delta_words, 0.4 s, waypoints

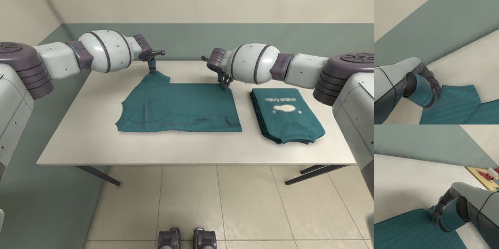R 226 601 701, 1 100 1, 82 -1 57, 0, tips 22 56 150, 30 68 154, 6 64 152. L -218 565 794, 0 100 3, 19 3 -98, 0, tips 22 -55 151, 30 -71 155, 6 -68 153. Base. Head 0 56. Camera 1438, 0 83 56, 100 0 0

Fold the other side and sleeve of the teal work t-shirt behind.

R right 1 up 9 near 7 ccw 4 tipleft 1t500496503i500498501m500500503 L left 1 up 28 near 18 cw 1t503482492i499517493m500506497 B500500500 E501500
